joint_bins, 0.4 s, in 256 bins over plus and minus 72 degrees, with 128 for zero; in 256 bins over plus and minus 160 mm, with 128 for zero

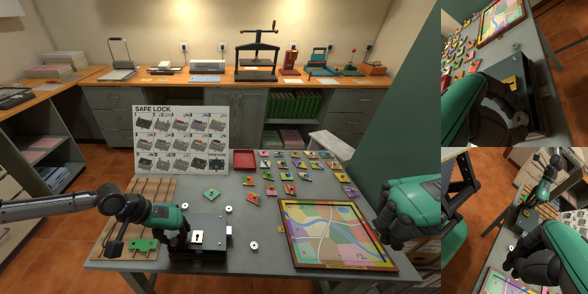R joints 4 59 18 129 107 -102 -49, 296 -260 1082, 0 0 -100, -3 100 0, 0, tips 15 59 118, 22 44 122, 5 40 120, -10 42 57, -21 42 51. L joints 76 73 -103 121 89 -34 -31, 355 171 878, 0 1 -100, -34 94 1, 16, tips 15 -30 124, 24 -63 125, 6 -61 125, -10 -43 56, -22 -42 51. Torso joints 325. Base. Head 6 34. Camera 110 10 1397, 80 9 -60, 11 -99 -1

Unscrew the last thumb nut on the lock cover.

128 128 128 128 128 128 128 0 128 128 128 128 128 128 128 128 128 128 128 128 128 128 128 115 132 135 144 48 121 237 4 128 128 128 128 128 128 128 128 128 128 128 128 128 128 128 128 128 128 128 128 128
